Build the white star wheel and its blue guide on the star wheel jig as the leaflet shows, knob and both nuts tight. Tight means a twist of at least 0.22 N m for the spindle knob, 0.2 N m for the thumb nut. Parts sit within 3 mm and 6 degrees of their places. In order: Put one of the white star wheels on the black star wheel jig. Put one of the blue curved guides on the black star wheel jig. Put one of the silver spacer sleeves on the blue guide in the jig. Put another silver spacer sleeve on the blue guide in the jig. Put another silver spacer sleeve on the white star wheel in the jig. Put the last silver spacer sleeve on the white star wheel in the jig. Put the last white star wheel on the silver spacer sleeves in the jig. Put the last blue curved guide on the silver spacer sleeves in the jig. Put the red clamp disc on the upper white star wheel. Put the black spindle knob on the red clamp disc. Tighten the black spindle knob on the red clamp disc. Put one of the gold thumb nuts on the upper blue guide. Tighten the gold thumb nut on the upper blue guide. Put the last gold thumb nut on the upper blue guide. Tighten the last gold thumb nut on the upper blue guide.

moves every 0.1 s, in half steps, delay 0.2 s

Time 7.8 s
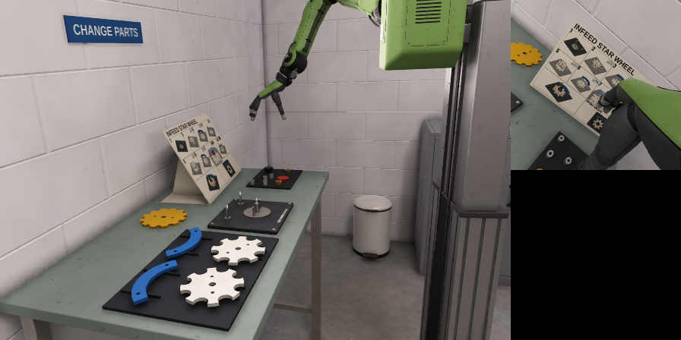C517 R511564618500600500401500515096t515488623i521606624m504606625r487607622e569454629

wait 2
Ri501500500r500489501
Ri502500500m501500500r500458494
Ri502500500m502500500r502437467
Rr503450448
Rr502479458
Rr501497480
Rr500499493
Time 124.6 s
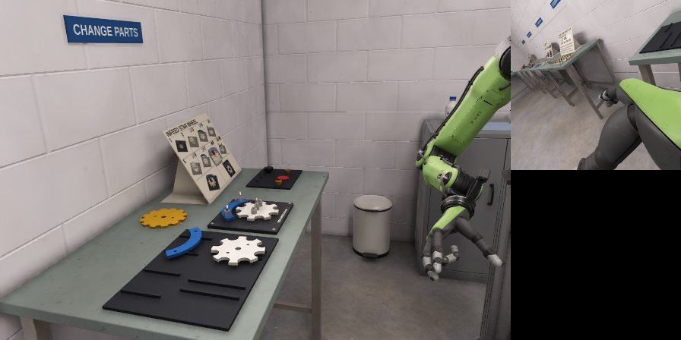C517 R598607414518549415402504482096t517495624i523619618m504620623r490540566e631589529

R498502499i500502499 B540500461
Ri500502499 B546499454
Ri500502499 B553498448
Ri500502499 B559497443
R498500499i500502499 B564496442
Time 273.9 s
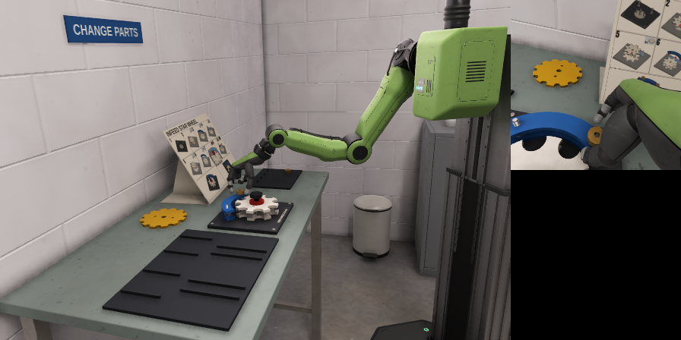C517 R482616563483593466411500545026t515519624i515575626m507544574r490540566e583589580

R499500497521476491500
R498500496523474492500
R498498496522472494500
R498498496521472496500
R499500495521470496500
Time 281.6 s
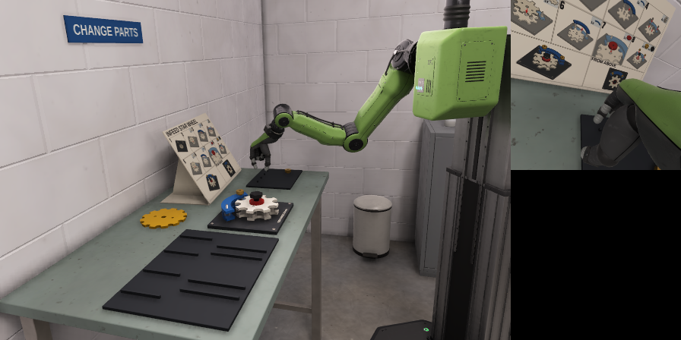C517 R503610611501600495429504570025t515519624i515575626m506543574r490540566e589585609

R556498595520518486500
R556500588519518488500
R548500572518516489500
R537498552511512493500
R520496525507506495500
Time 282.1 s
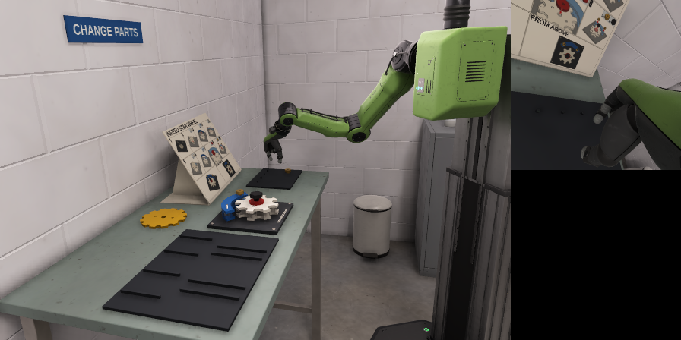C517 R518609635514598511442499582025t515519624i515575626m506543574r490540566e596580624

hold
hold
R500500500500500500500
B500500498
B500500487
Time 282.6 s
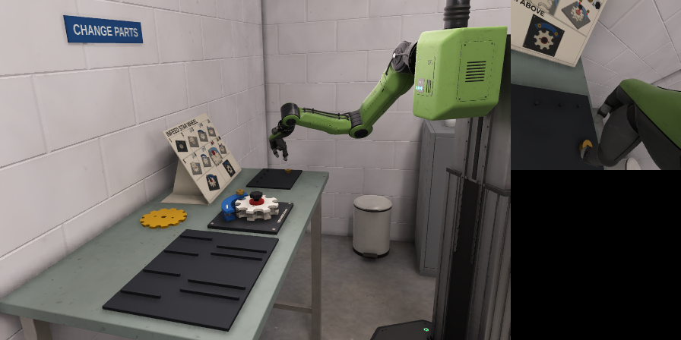C517 R523609642518597516446497584025t515519624i515575626m506543574r490540566e599577629

B500500473
R502500501 B500500468
B500500478
hold
hold
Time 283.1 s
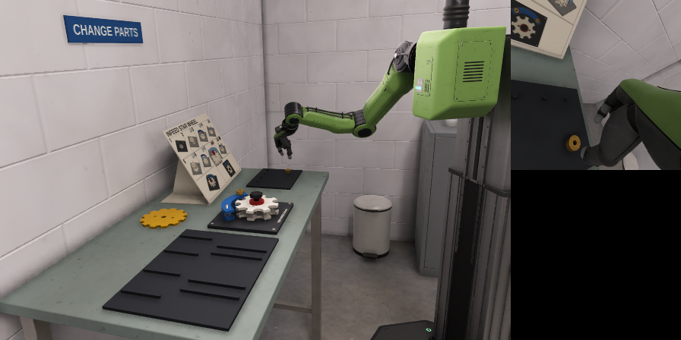C517 R531609651519597514452497588025t515519624i515575626m506543574r490540566e606577632

R497504498 B500500500
R496524500497498501500
R494548503496494502500
R495564501494494503500
R497566501495496501500
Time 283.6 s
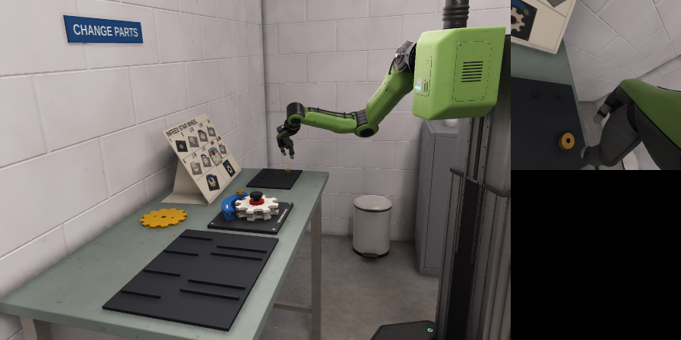C517 R531611652519597514453497588025t515519624i515575626m506543574r490540566e606578632

R501554498495496501500
R503540499
R503522499
hold
hold
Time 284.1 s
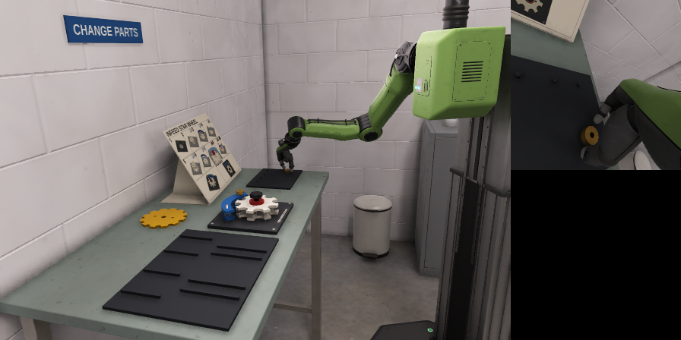C517 R530626652517598510449500586025t515519624i515575626m506543574r490540566e609581629

R498500499500500500500
hold
R500500500t500504500i500495500
R501500503t500512500i500487500
Rt500512500i501487500
R499500502t500510500i500493500
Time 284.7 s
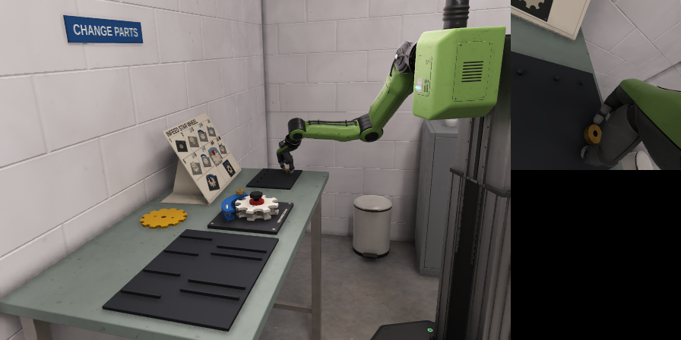C517 R530627652517598510449500586018t515524625i515570626m506543574r490540566e609581629

R499496502t500501500i500496499
R500478500503502499500t501504498i501492497m500500499r500500499
R498456496t501508497i502488496m500500497r500500497
R488440481502496497500t501507498i501494498
R476436465500488493500t500506498i500497499m500500497r500500497
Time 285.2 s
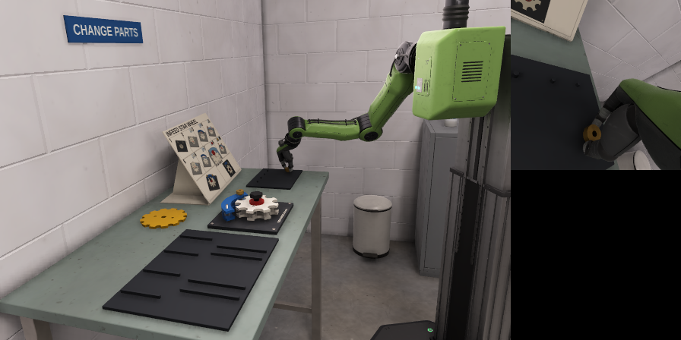C517 R530624653517598511450499586011t515527625i515563625m506544574r490540565e609581629

R461448443493480492500m500500497r500500497
R452466428490472490500m500500497r500501498
R448482419487466490500t501504499i501495499m500500497r500501498
R449490417486464492500
R449492413487464495500
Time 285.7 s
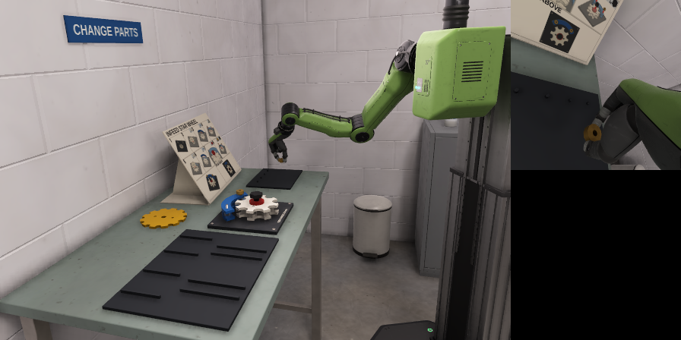C517 R522611640522597510436507577011t515528624i515564625m507544569r490541560e600581625

R449492413489464496500
R448494414489464496500
R448498414489464498500
R449498413490464501500
R452498412492464502500t500505499r500501500
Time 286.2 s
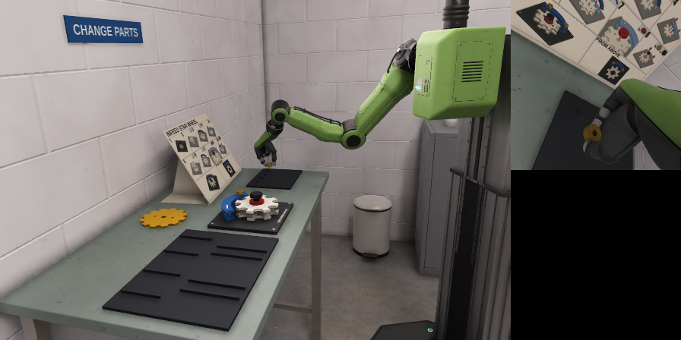C517 R508609618525597507416518550011t515527624i515564625m507544567r490541559e587583610

R454498408492464502500
R453498406494462503500m500500499
R456500405495462504500
R456500405495462504500t501506499i501494499
R458500404496464507500t501507499i501493498m500500499r500500499
